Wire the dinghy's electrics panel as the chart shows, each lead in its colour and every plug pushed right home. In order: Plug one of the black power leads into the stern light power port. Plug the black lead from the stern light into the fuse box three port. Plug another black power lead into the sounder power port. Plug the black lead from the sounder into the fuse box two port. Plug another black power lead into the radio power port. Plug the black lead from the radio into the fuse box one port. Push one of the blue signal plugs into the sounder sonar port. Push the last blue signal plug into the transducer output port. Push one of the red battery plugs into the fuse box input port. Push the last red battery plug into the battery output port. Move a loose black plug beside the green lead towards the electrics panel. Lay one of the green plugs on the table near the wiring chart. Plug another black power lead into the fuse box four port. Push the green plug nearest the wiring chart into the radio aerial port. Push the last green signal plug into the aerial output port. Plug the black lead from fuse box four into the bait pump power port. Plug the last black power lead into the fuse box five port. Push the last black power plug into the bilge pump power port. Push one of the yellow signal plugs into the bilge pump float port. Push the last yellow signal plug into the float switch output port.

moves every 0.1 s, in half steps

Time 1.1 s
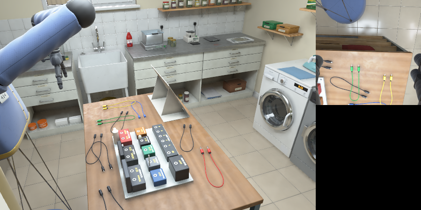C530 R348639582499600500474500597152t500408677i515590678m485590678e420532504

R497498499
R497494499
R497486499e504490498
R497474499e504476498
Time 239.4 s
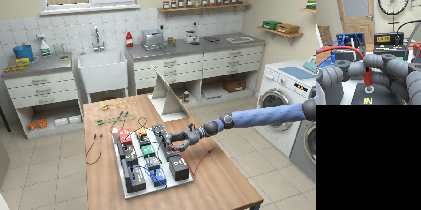C530 R508694483408511463464514592000t500485659i515501659m485515661e694657498

R501516497501500497500
R502518499501500497500
R501524497
R501524497501500497500
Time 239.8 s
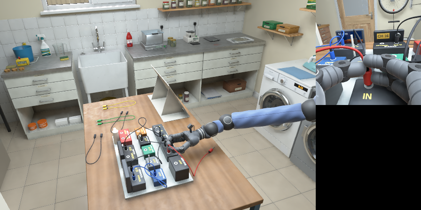C530 R508697483408512463464514592000t500485659i515501659m485514661e693657498

R501518497
hold
hold
R501510497502500499500
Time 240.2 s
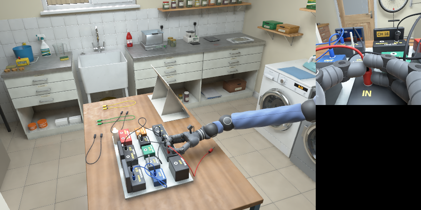C530 R508698483408513463465514592000t500485659i515501659m485514661e693657498

R501510497503500501500
R502510495505498502500
R502512495505498502500
R502512495505500502500
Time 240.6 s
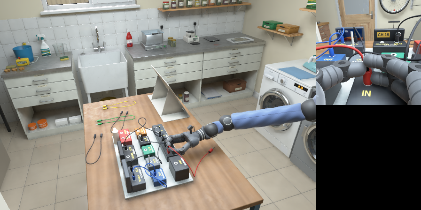C530 R508698483408512463464510593000t500485659i515501659m485514661e693657498

R502512495505500502500
R502512495504498500500
hold
hold
R501506497t500513491i500493495m500488493
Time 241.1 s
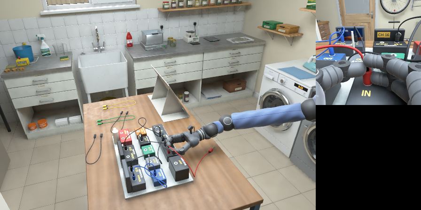C530 R508698483408513463464509593000t500485659i515501659m485514661e693656499

R502502499t500506495i500503498m500495496
R502500499t500497498i500510499m500503498
R506498499t500494499i500516501m500505499
R518486505t500494500i500517502m500506500e512488510
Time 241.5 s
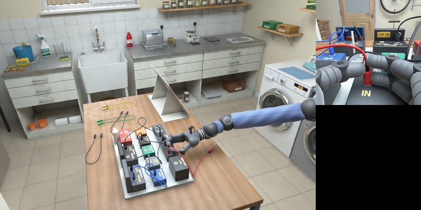C530 R508698483408513463464509593007t500483658i515509658m485516660e694656499

R529470510t500495501i500511502m500506500e526482516
R535458512t500498500m500502500e532480515
R537452511t500500501i500501500e532480515
R537456511t500501500e532478515
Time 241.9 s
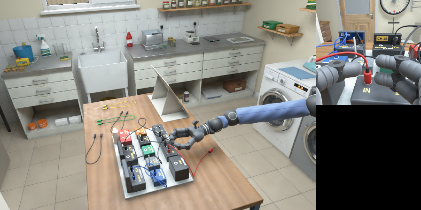C530 R515690486408513463464508593019t500478658i515520660m485520660e702652502

R540466514502498499500i500499500
R555474517506490490500
R575480521511484481500
R595488527515476468500e534420559
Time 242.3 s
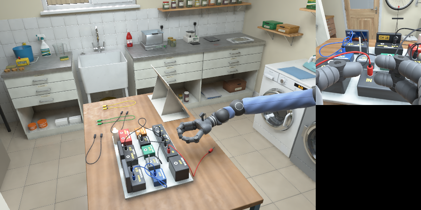C530 R528685490412522458459507591018t500479659i515519660m485520660e711640511

R610498529523470455500e520434546
R612500528534472446500e498440546
R604502527546474440500e473436553
R596506522556476441500e449420565
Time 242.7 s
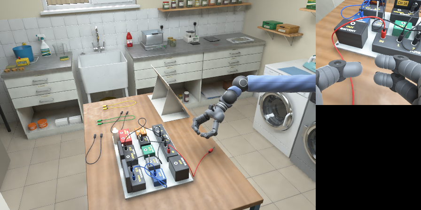C530 R552686496436562454445504583018t500479659i515519660m485520660e715627520

R591514522563476442500e434410570
R586530520563478447500e421402570
R573540518558484454500e414400565
R548544512541490466500
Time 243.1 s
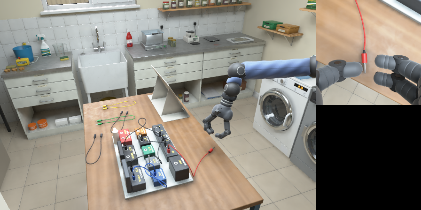C530 R572693501471594483433492574018t500479659i515519660m485520660e703608533

R526542507523496478500
R513524503510498488500
R504506498
hold
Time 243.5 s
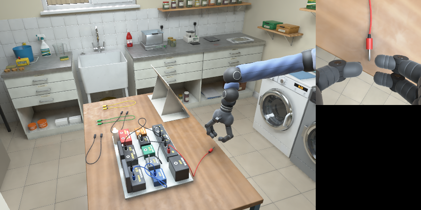C530 R575700503480598493431492571018t500479659i515519660m485520660e696604536

hold
hold
hold
hold
R499500498
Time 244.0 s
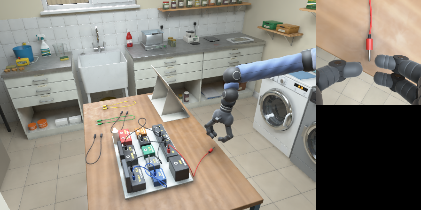C530 R575700502481598493430492571018t500479659i515519660m485520660e695604536

hold
R501498497
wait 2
R486516485503500492500t500496500i500504500m500504500
R469536473507498483500
